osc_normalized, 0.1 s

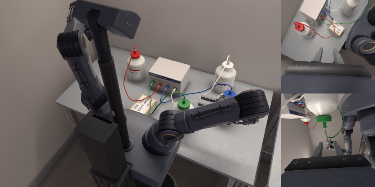R 300 -266 285, -1 100 -4, -100 -1 0, 36. L 310 304 454, 13 -29 -95, -91 -42 0, 36. Base. Camera -481 -414 1176, 57 37 -73, 47 -88 -7

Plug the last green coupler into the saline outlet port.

[-0.048, -0.005, 0.117, 0.000, 0.000, 0.000, 0.35, 0.000, 0.000, 0.000, 0.000, 0.000, 0.000, 0.34, 0.000, 0.000, 0.000]
